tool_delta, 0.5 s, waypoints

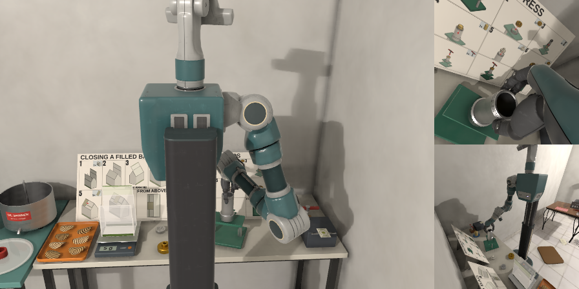R 56 734 1250, 2 100 -1, 26 0 97, 45, tips 14 15 125, 24 75 126, 6 74 126, -10 42 56, -22 42 51. Base. Camera 1688, 1 38 93, 100 -2 0

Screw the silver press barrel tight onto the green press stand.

R502501501498500385512t500495500i500507500m500509500r500499506l500498504 B501500500
